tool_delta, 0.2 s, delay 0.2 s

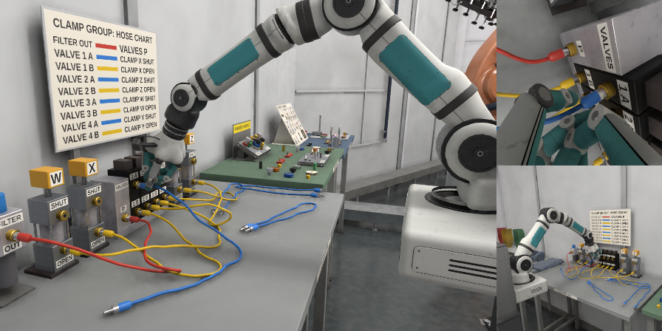R -251 258 944, -44 88 15, 4 -15 99, 23, tips 0 -16 146, -20 6 93, 16 22 146, -10 13 146, 12 4 125. Base. Camera 393, 0 22 98, 100 -1 0

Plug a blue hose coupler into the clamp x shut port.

R501500494500500500501t500499501i500500500m499500500r500500500l500500499 B500500500
